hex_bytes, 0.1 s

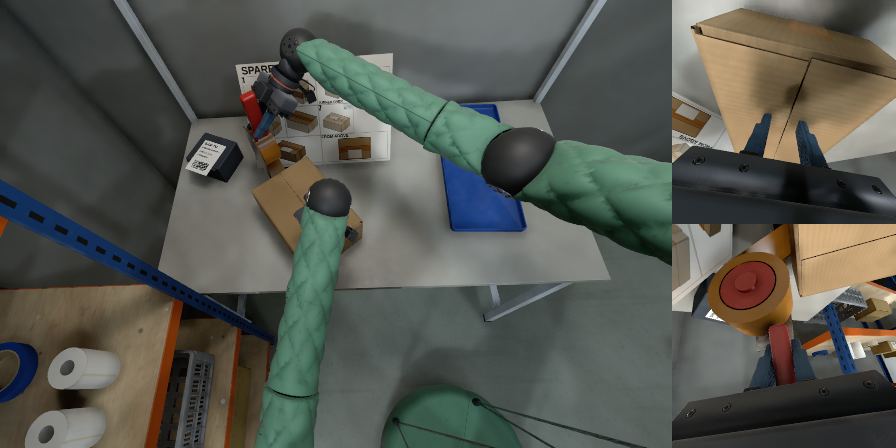R -233 605 562, -61 67 -42, 57 1 -82, 22. L -96 726 386, -24 90 35, -82 0 -57, 35. Base. Camera 845, -5 90 44, 100 6 0

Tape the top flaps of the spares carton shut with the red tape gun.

8028117F0800800800FCF800800800800800800AD6800800800
